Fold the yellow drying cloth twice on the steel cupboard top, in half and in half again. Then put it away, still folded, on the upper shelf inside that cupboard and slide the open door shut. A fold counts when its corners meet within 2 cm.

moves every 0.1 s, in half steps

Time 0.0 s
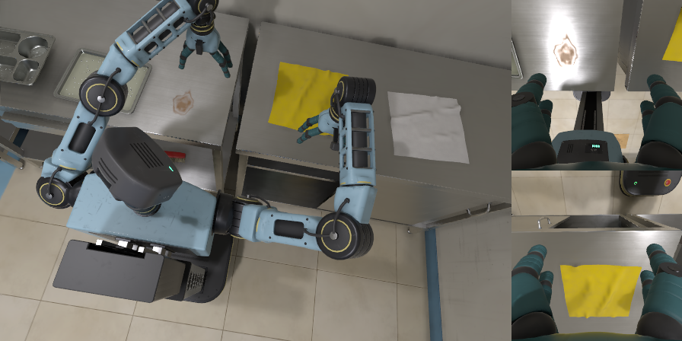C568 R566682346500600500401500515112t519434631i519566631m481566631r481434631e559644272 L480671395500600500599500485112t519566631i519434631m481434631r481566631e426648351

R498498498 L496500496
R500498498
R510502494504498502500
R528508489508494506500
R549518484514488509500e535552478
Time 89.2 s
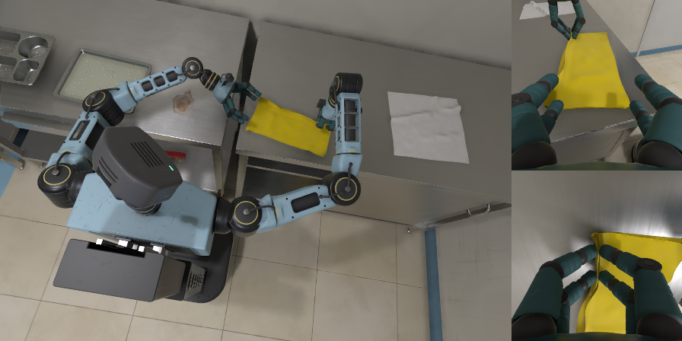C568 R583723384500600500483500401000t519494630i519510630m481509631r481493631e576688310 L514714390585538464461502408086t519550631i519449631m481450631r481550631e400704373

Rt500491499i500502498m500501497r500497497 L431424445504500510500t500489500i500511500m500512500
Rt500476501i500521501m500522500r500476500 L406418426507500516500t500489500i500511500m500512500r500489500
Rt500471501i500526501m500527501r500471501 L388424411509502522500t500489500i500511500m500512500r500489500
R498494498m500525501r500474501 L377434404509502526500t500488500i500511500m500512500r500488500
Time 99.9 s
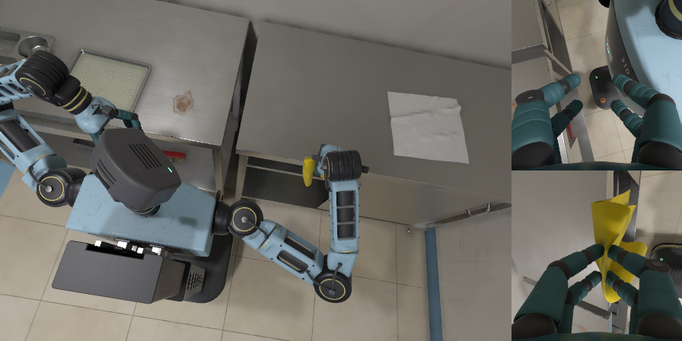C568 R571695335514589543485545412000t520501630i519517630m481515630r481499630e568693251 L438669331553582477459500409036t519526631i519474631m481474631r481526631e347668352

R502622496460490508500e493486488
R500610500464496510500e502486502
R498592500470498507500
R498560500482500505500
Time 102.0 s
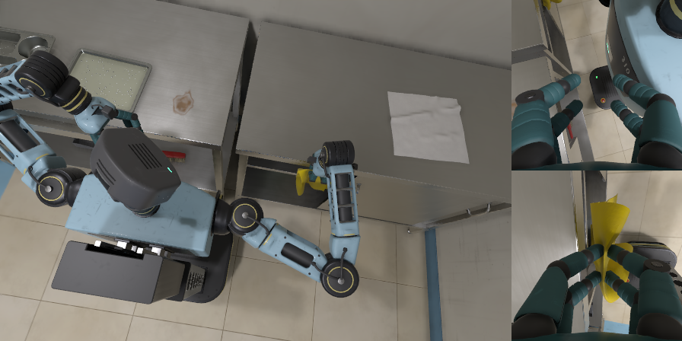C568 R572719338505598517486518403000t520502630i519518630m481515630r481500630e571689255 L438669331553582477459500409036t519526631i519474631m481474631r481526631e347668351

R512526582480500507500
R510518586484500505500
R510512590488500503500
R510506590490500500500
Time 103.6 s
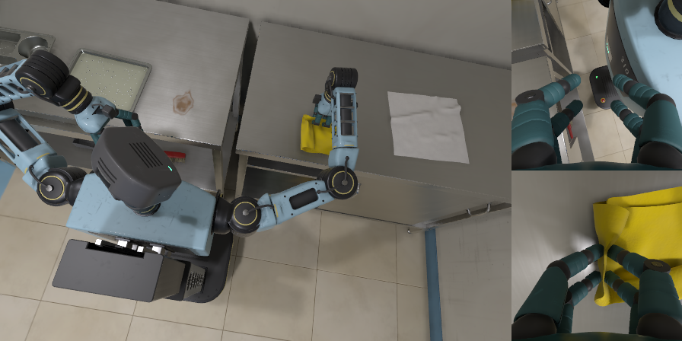C568 R579723388499600500486499401000t520502630i519518630m481515630r481500630e575688314 L438669331553582477459500409036t519526631i519474631m481474631r481526631e347668351

hold
hold
hold
R498500502m500473486r500524483
R500500506t499506495i500481492m500482492r500513491
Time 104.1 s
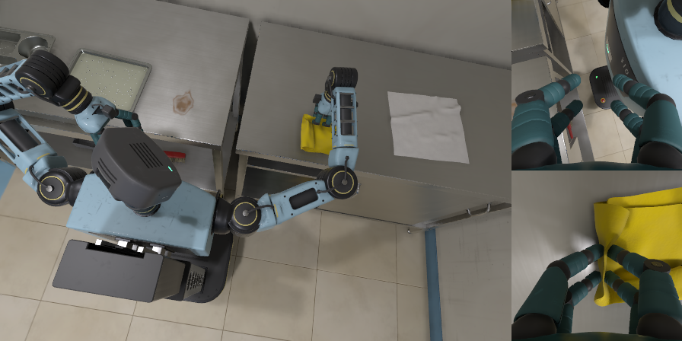C568 R579723388500600500486500401000t520502630i519518630m481515630r481500630e575687314 L438669331553582477459500409036t519526631i519474631m481474631r481526631e347668351

R500498510t499485501i500498499m500500499r500490500
R500498510t499471502i500511501m500513501r500473502
R499498512t499473502i500516502m500516502r500470502
R500498510t500480501r500477501
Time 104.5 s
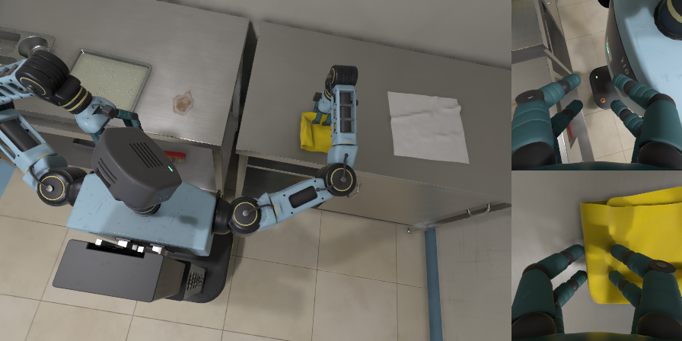C568 R580723390500600500486500401035t518475631i519526631m481526631r481476632e574687316 L438669331553582477459500409036t519526631i519474631m481474631r481526631e347668351

R500498510t500492499i500507500r500489499
R500498510m500503500r500497500
R501498512
R500498510
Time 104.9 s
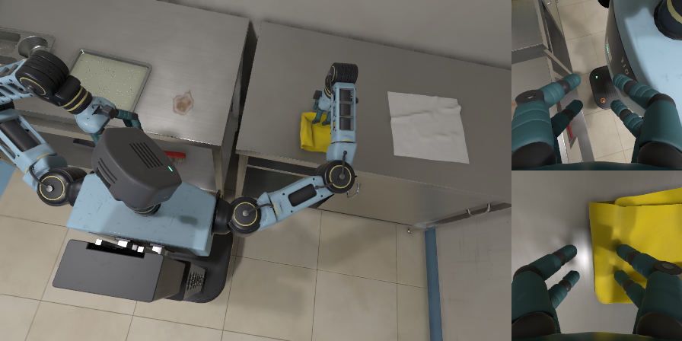C568 R580723392499600500486500401044t519470631i519530631m481530631r481470631e573687318 L438669331553582477459500409036t519526631i519474631m481474631r481526631e347668351

R500498508
hold
hold
hold
hold
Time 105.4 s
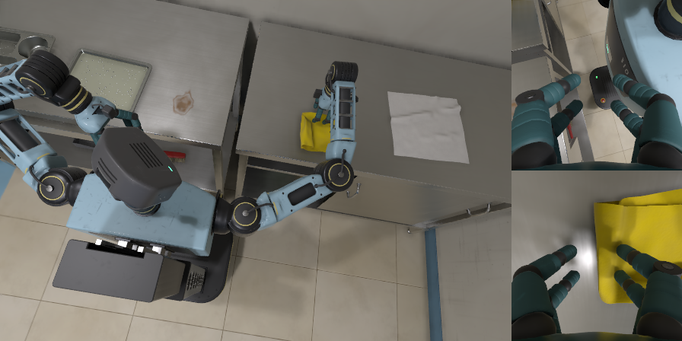C568 R580723393500600500486500401044t519470631i519530631m481530631r481470632e572687319 L438669331553582477459500409036t519526631i519474631m481474631r481526631e347668351

R500472494
R505448486
R524444463
R541460438
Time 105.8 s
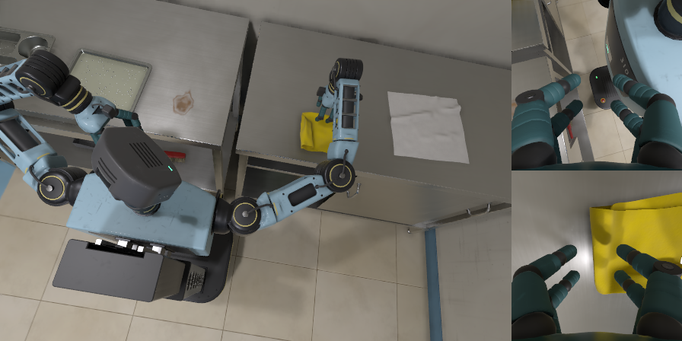C568 R582717391500600500486500401044t519470631i519530631m481531631r481470632e573685319 L438669331553582477459500409036t519526631i519474631m481474631r481526631e347668351

R556482417
R564494407
R568500403
R566500405
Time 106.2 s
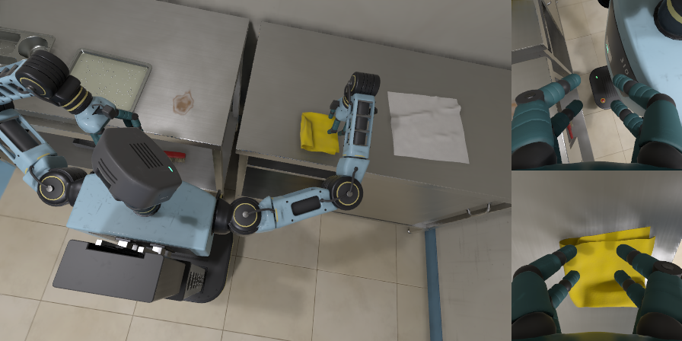C568 R592716377500600501486501401044t519470631i519530631m481531631r481470632e577686307 L438669331553582477459500409036t519526631i519474631m481474631r481526631e347668351

R560502411
R550500424
R534500446
hold
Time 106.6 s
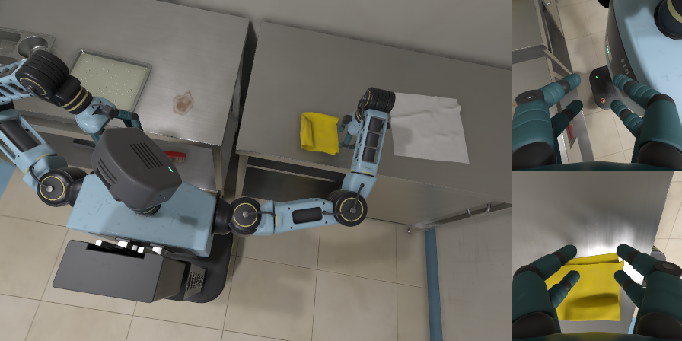C568 R600716366500600501486501401044t519470631i519530631m481531631r481470632e579687297 L438669331553582477459500409036t519526631i519474631m481474631r481526631e347668351

hold
R500498496
hold
hold
R518506505500500510500t500494501i500506501m500506500r500494500
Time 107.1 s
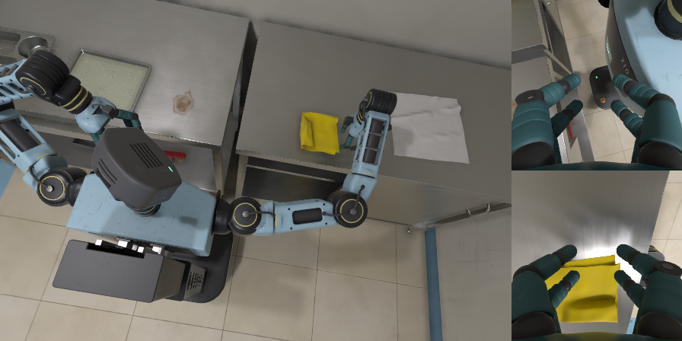C568 R600716365500600500486500401045t519470631i519530631m481531631r481470632e579687296 L438669331553582477459500409036t519526631i519474631m481474631r481526631e347668351

R539514514503500520500t500491501i500509501m500509500r500491500
R555522523503500528500i500508500
R563526527505502530500t500496500
R563526527505502530500
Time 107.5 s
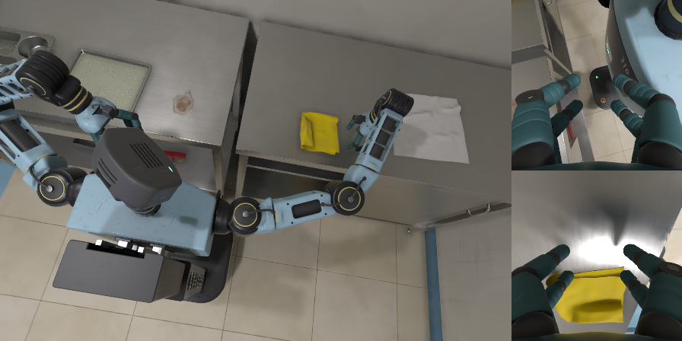C568 R609719369485599502486499401061t518461631i519539631m481539631r481461632e578686304 L438669331553582477460500409036t519526631i519474631m481474631r481526631e347668351

R557524523505500528500
R537518514
R516510505502500510500
hold
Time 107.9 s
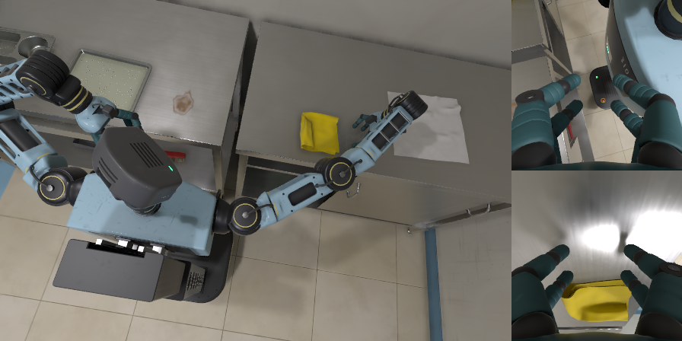C568 R615722371474596504486500401062t518461631i519539631m481539631r481461632e572683320 L438669331553582477459500409036t519526631i519474631m481474631r481526631e347668351

hold
hold
hold
hold
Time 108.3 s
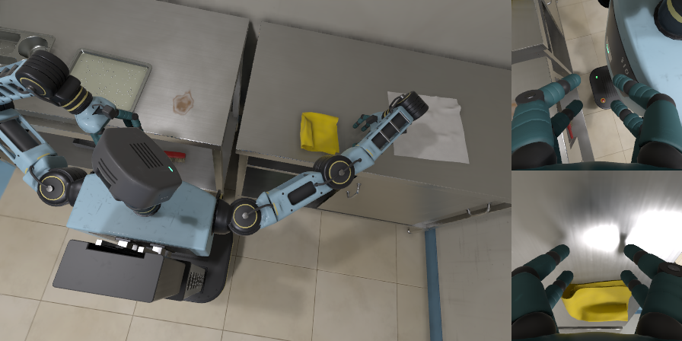C568 R615722371474596504486500401062t518461631i519539631m481539631r481461632e571683321 L438669331553582477459500409036t519526631i519474631m481474631r481526631e347668351

hold
R491498472
R483498447
R476498425
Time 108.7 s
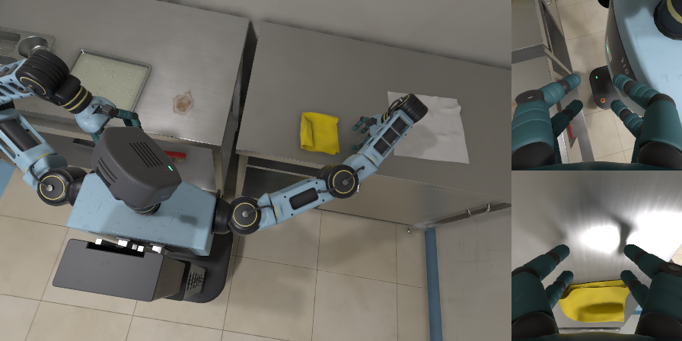C568 R614723368474597504486500401062t518461631i519539631m481539631r481461632e574685315 L438669331553582476459500409036t519526631i519474631m481474631r481526631e347668351

R474496419500500500500
R477496439
hold
hold
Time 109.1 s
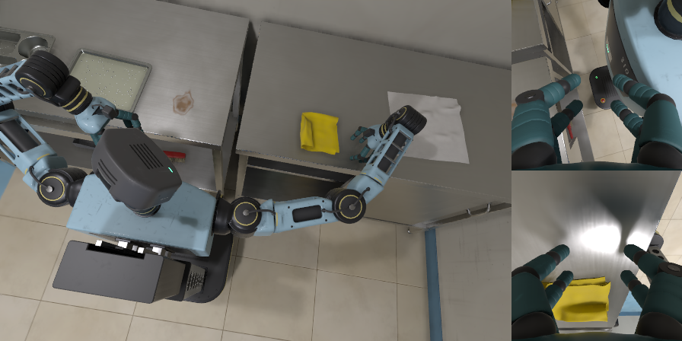C568 R611722359475597504486500401062t518461631i519539631m481539631r481461632e579688299 L438669331553582477459500409036t519526631i519474631m481474631r481526631e347669351

hold
hold
hold
hold
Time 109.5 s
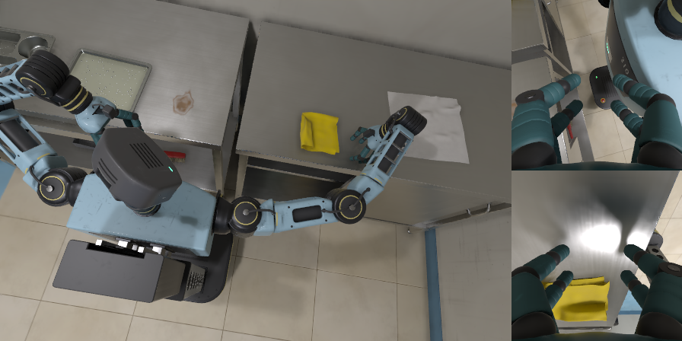C568 R611722359474597504486500401062t518461631i519539631m481539631r481461632e579688298 L438669331553582477459500409036t519526631i519474631m481474631r481526631e347668351

hold
R486496509504490492500t500505500i500495500m500495500r500505500
R473492517507480484500
R463490524509470478500t500500499i500499500m500499500r500501500
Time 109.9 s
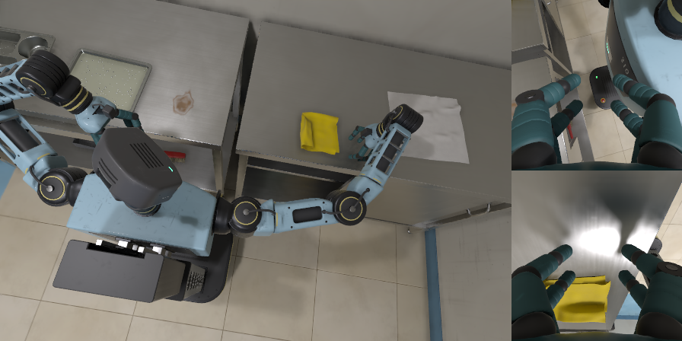C568 R609722360479598504492502400055t518465631i519536631m481536631r481464632e579688297 L438669331553582477459500409036t519526631i519474631m481474631r481526631e347668351

R459488526509468476500t500505499i500491499m500491499r500508499
R457490526509466474500t500501500i500499500m500499500r500501500
R457490528509466474500t500505500i500494499m500493499r500507499
R457490526507464474500t500499500i500502500m500502500r500498500
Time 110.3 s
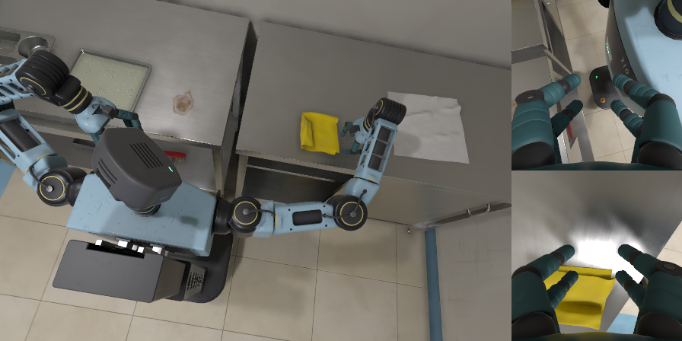C568 R603721365492600506510506401048t519468631i519532631m481531631r481469631e579688294 L438669331553582477459500409036t519526631i519474631m481474631r481526631e347668351

R459492526507466476500t500499500
R465504522505472480500r500497500
R475516515503480486500
R484518509502488492500
